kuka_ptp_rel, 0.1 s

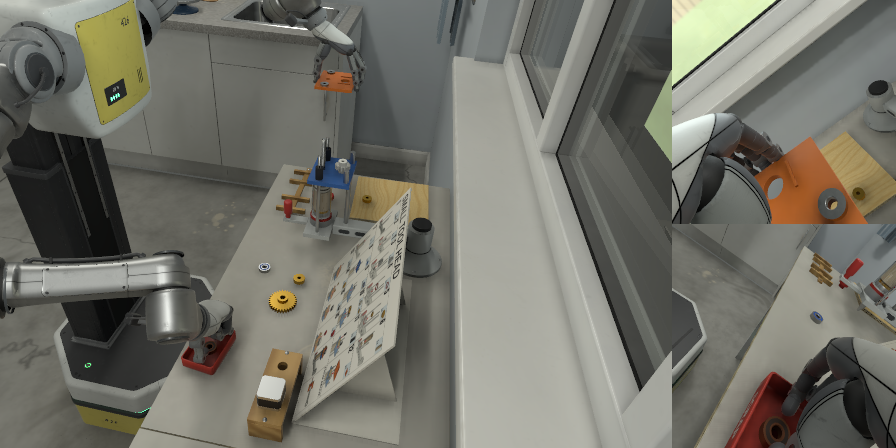R joints 9 68 -29 109 97 -60 -65, 456 -387 17, 0 0 -100, 11 99 0, 15, tips 16 28 122, 18 71 124, 7 48 71, -11 45 63. L joints 118 80 -124 137 53 -53 95, 572 250 341, 0 0 -100, -100 -1 0, 91, tips 10 2 134, 25 -106 136, 7 -104 136, -11 -106 131. Torso joints 727. Base. Camera 779 -954 816, -12 78 -61, 98 19 5

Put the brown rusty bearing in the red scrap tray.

R: PTP_REL {A1 0.05, A2 0.19, A3 0.12, A4 0.23, A5 0.13, A6 -0.08, A7 0.21}
R: GRIP(19.9)
R: SET_thumb({thumb_x -0.1, thumb_y -1.0, thumb_z -0.1})
L: GRIP(76.0)
